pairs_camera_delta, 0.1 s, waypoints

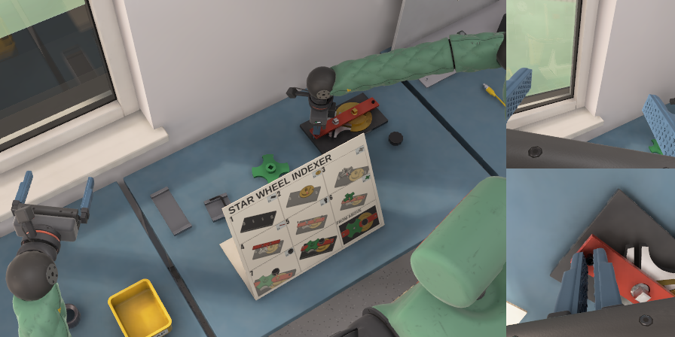R 189 -118 1965, 1 54 84, 13 -83 54, 8. L -382 26 1310, 6 -80 60, 99 10 4, 110. Base. Camera 1647, -1 -54 -84

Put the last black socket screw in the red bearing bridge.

R: position x=-1 y=+0 z=+1 rotation rx=+0.2 ry=+20.5 rz=+31.7 grip=-8 | L: position x=+0 y=+0 z=+0 rotation rx=+0.0 ry=+0.0 rz=+0.0 | base forward=+0 left=+1 turn_left=+0.0
